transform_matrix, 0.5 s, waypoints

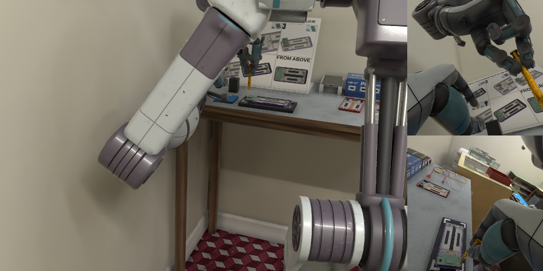R 585 265 946, 3 -12 -99, -48 -87 9, 0, tips 22 50 153, 26 67 155, 9 56 79. L 673 355 901, 88 -31 -36, -41 -10 -91, 12, tips 22 -35 154, 23 -82 155, 9 -54 92. Base. Camera -817 214 1254, 92 13 -37, 15 -99 3
right matrix: 0.878 -0.477 0.033 0.585 -0.470 -0.874 -0.124 0.265 0.088 0.093 -0.992 0.946; gripper: 0.000; thumb: 0.022 0.050 0.153; index: 0.026 0.067 0.155; middle: 0.009 0.056 0.079
left matrix: -0.243 -0.411 0.879 0.673 -0.945 -0.102 -0.309 0.355 0.217 -0.906 -0.364 0.901; gripper: 0.012; thumb: 0.022 -0.035 0.154; index: 0.023 -0.082 0.155; middle: 0.009 -0.054 0.092
base: 0.000 0.000 0.000

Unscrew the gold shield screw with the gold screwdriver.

right matrix: 0.216 -0.974 -0.071 0.590 -0.973 -0.208 -0.099 0.263 0.082 0.091 -0.992 0.946; thumb: 0.026 0.065 0.147; index: 0.028 0.051 0.148
left matrix: -0.239 -0.422 0.875 0.674 -0.947 -0.097 -0.306 0.355 0.214 -0.901 -0.376 0.903; middle: 0.009 -0.054 0.093
